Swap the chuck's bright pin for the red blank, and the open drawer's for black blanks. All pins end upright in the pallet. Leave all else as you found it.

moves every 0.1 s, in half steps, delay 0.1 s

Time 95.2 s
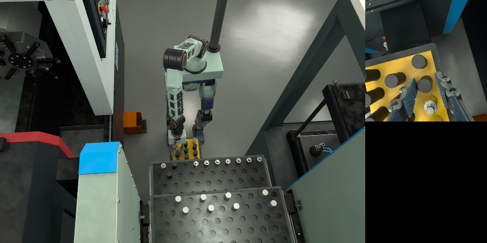C562 R508912420502597474400500492038e503764471

hold
R500500500500500500496
R503500501
R504500501500500500476
hold
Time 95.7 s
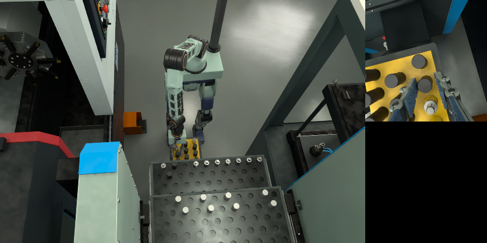C562 R508912420502597474400500492034e503764470

R503500501
hold
hold
R500500500
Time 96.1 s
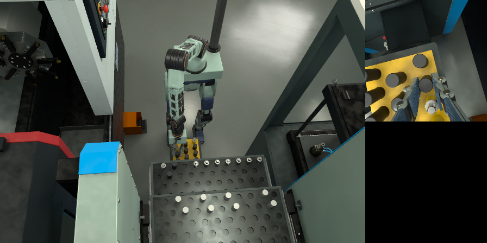C562 R508912420502597474400500492024e505764470

hold
hold
R500496500
R500492500
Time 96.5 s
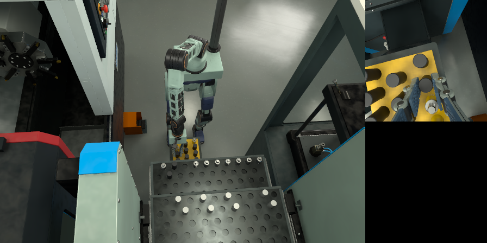C562 R508912420502597474400500492024e504764470

R500486500e489492512
R499484503e484490514
R500482500e479492518
R500482500e479492518
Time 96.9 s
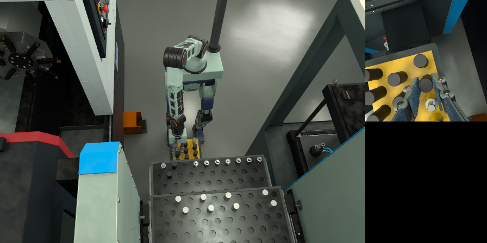C562 R508910420502597474400500492024e502762472

R500482500e483492517
R500486500e487494511
R502492499
hold
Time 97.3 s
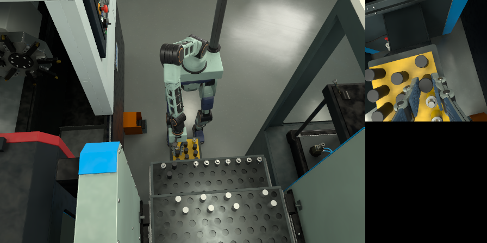C562 R508907420502597474400500492024e498761475

hold
hold
R501488502
R499474503e485488522
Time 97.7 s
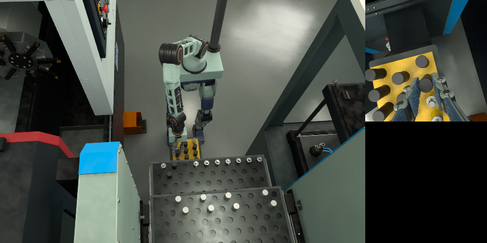C562 R508906420502597474400500492024e498761476

R499458503e474482535
R501446502
R501432497
R502420495e476470557
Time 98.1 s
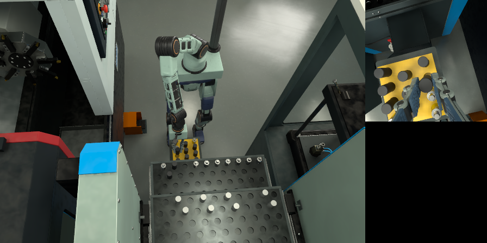C562 R508896421501597474400499492024e494756482

R505410490
R505404485e488470557
R506398481
R504400482
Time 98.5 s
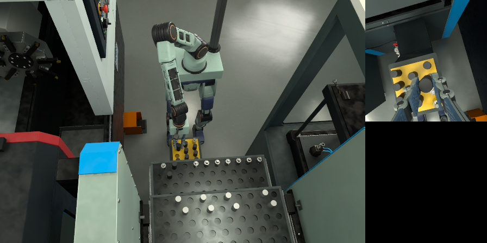C562 R509876418501597474400499492024e490749495

R503402480e504476541
R505404479500502500500
R505404477
R505406477e509486525
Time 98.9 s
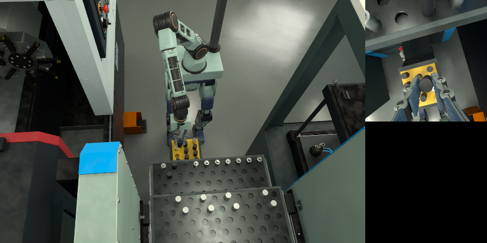C562 R510855414501597475400499493024e492744504

R505410473
R509418465
R514434450
R515452435
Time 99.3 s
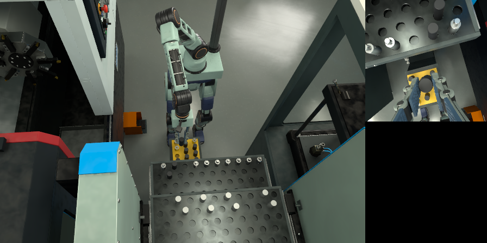C562 R512836408501597475400499493024e494741507

R512470419
R511482409e495542425
R511500416
R510514431
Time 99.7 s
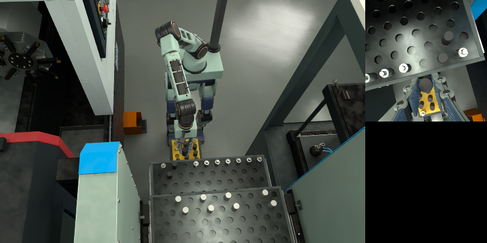C562 R515831390501597476400500493024e494748493

R506532458
R503548480
R498548494
R498538501
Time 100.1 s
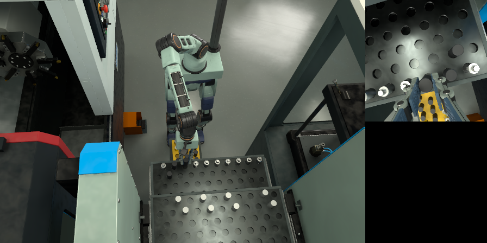C562 R516839382501597475400499493024e495755483

R501526502
R501514502
R501506502
hold
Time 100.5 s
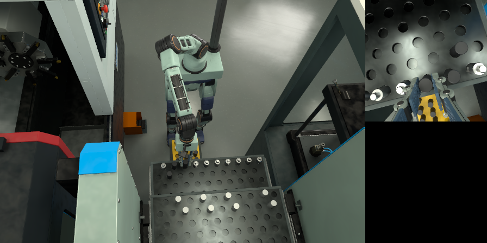C562 R516844382501597474400499493024e495757482

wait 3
R500500500
R501504502
R501506502
hold
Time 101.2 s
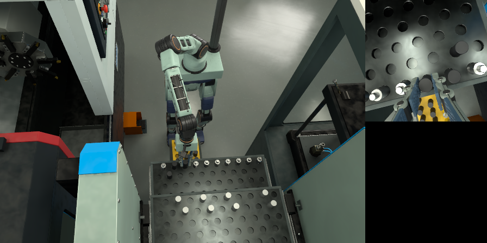C562 R516845382501597474400499493024e494757482

R500502500e494506500
R500504500
R500506500
R500506500
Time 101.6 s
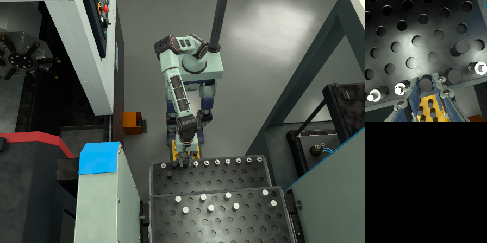C562 R516846382501597474400499493024e494758481

R501506502
R500504500
R500504500
R500504500
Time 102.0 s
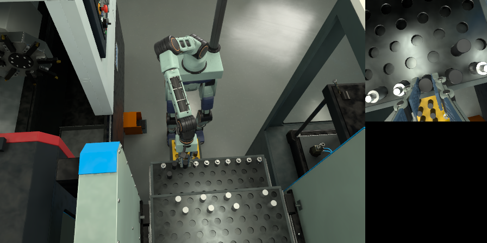C562 R516848382501597474400499493024e494758481

R500504500
R500502500
R499502503
R499502503
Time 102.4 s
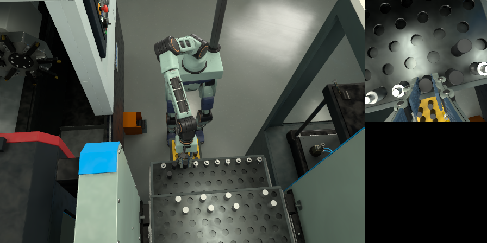C562 R516849382501597474400499493024e493758481

R500502500
R500502500
hold
hold
R500500500
hold
hold
hold
R500498500
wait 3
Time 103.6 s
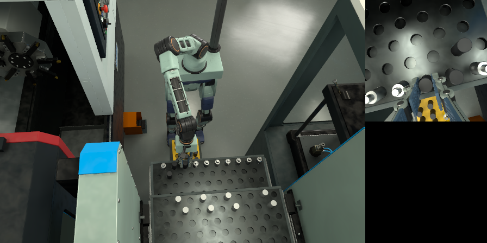C562 R516849382501597474400499493024e493758481

R500500500500500500514
R500500500500500500510
hold
hold
R500498500
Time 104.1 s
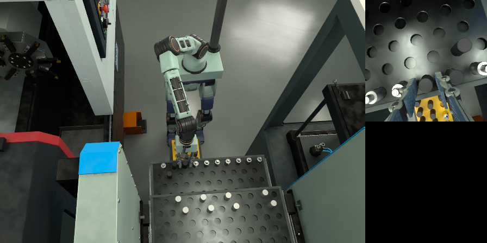C562 R516849382501597474400499493038e493758481

R500492500
R500482500498500501504
R500468500
R505458502
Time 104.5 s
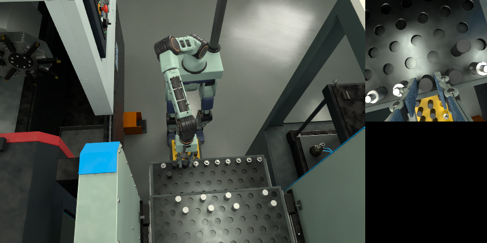C562 R516847382501597474400499493036e494758481

R522460503
R539474503
R556492502
R559510505
